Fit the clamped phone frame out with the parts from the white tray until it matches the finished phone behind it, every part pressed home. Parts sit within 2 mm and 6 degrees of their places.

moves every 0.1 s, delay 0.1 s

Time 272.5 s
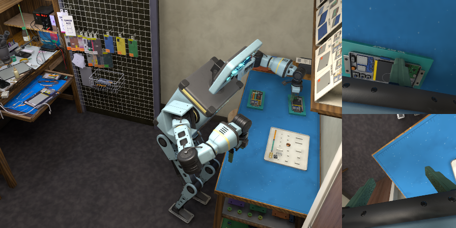C540 R586817551500600500561500579110e524783510 L713858719500600500523500597000e646797757

L500502499
hold
L500503500
hold
L500504500
L500505500
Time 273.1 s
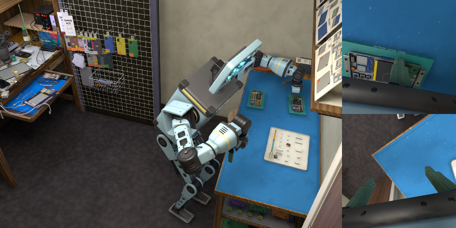C540 R586817551500600500561500579110e524783510 L713858718500600500523500597000e646797756

hold
L501501500
L500501500
hold
hold
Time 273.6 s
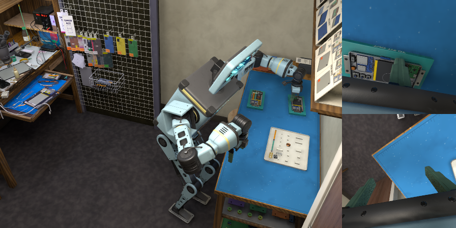C540 R586817551500600500561500579110e524783510 L713858718500600500523500597000e646797756

hold
hold
L499498500
L498494500
L499487499
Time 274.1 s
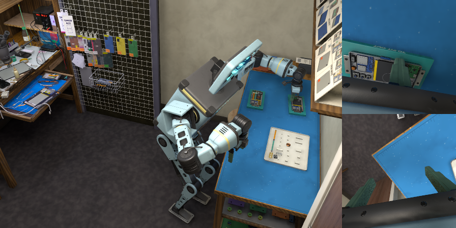C540 R586817551500600500561500579110e524783510 L713858718500600500523500597000e646797756

L497483495499501499526
L491485485500504500500
L485489475500509500500
L482496469500513500500
L481500467500515500500
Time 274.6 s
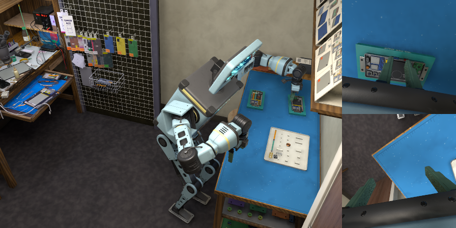C540 R586817551500600500561500579110e524783510 L709851712501600500529500596026e646797757

L482501465500516500500
L482500464500517500500
L482500465500517501500
L482500465500516501500
L482501466500516500500
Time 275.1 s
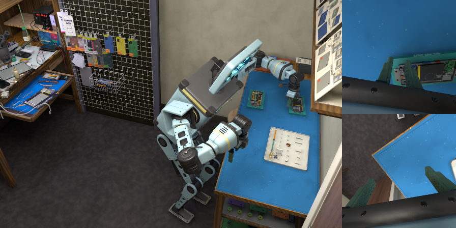C540 R586817551500600500561500579110e524783510 L700851694501600500556500583026e650797753

L483502467500516500500
L483501467499517500500
L483501467499517500500
L484501466500516500500e516496481
L484501465500516500500
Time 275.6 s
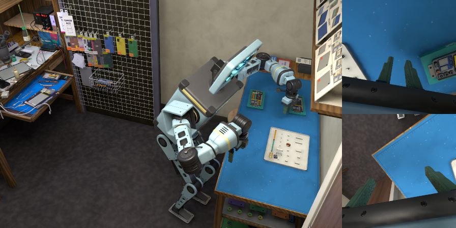C540 R586817551500600500561500579110e524783510 L690851676501600499579500561026e657797746

L484501465500517500500
L483503466500517501500
L483501466500516500500
L483500466500516500500e515497472
L483501466500516500500
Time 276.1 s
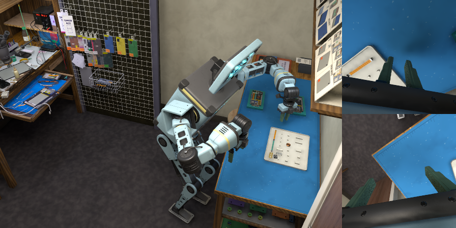C540 R586817551500600500561500579110e524782510 L682852657500600500594500534026e666796732

L482502465500516500500
L481501465500517500500
L482499466499517500500
L483499467499516500500e509496467
L482500467500516500500
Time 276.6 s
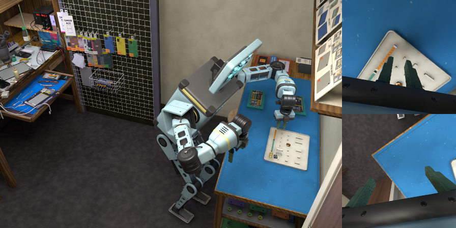C540 R586817551500600500561500579110e524782510 L672852638501600500600499504026e674796715

L481500466500516500500
L481501465500516500500
L482503465500517500500
L482502466500516500500
L483500466499510500500e499498464
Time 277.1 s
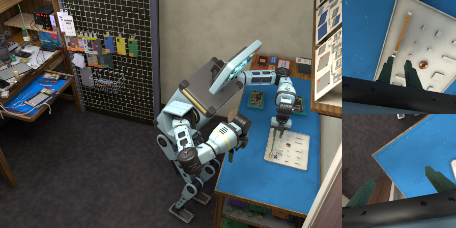C540 R586817551500600500561500579110e524783510 L663853619500600500596500473026e677795695

L483500466
L484502466
L485505466500500500500
L484506466
L484508468
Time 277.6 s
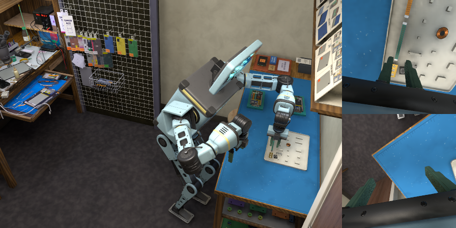C540 R586817551500600500561500579110e524783510 L654854601500600500594499465026e675796675

L489513478e493505477
L495517489
L499514496
L500508500
L500504501
